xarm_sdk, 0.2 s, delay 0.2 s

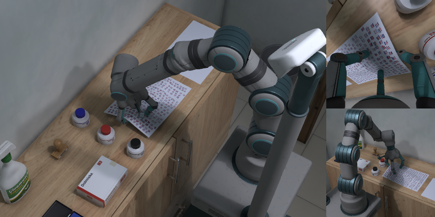R 509 5 837, -1 -17 -99, 90 42 -8, 68, tips 0 -46 177, 35 20 177, -39 23 177. Camera -168 1001 2431, 30 -53 -79, -85 -53 4
arm.set_servo_cartesian([509.0, 4.6, 836.8, -175.3, 8.5, 115.6])
arm.set_gripper_position(315)
arm.move_thumb(0.0, -46.2, 177.2)
arm.move_index(34.7, 20.1, 176.8)
arm.move_middle(-39.4, 23.0, 176.9)

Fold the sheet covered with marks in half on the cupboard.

arm.set_servo_cartesian([501.9, 11.2, 854.1, -174.2, 21.0, 103.1])
arm.set_gripper_position(239)
arm.move_thumb(0.0, -37.4, 176.2)
arm.move_index(26.7, 15.6, 175.3)
arm.move_middle(-31.2, 17.9, 175.9)
